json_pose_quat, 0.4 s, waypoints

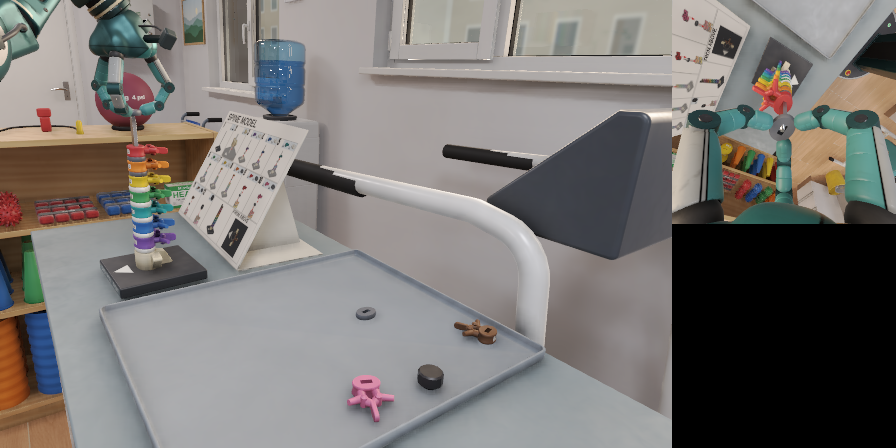R 442 392 1150, 0 0 -100, -100 -3 0, 28, tips 0 -23 136, 19 11 136, -19 11 136. Base. Camera 272 -439 1231, 55 77 -31, 82 -57 4
{"arm": {"position": [0.442, 0.392, 1.150], "rotation": [0.001, -0.718, 0.696, -0.002], "gripper": 0.028, "thumb": [0.000, -0.023, 0.136], "index": [0.019, 0.011, 0.136], "middle": [-0.019, 0.011, 0.136]}, "base": [0.000, 0.000, 0.000]}

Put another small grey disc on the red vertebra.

{"arm": {"position": [0.442, 0.392, 1.147], "gripper": 0.024, "thumb": [0.000, -0.021, 0.135], "index": [0.018, 0.009, 0.135], "middle": [-0.017, 0.009, 0.135]}}
